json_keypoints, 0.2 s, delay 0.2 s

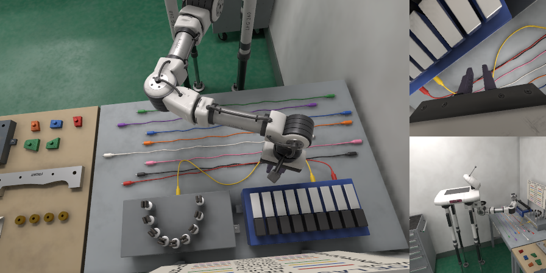R 740 256 95, 15 -3 -99, -20 -98 0, 22. Base. Camera 945 106 824, -38 -10 -92, -10 99 -6
{"arm": {"points": [722.6, 259.8, 214.1, 744.3, 276.3, 95.4, 735.8, 235.6, 95.4]}, "base": [0.0, 0.0, 0.000]}

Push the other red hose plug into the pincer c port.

{"arm": {"points": [739.3, 155.6, 212.0, 765.3, 164.3, 93.3, 745.9, 127.5, 93.7]}, "base": [0.0, -0.1, 0.000]}
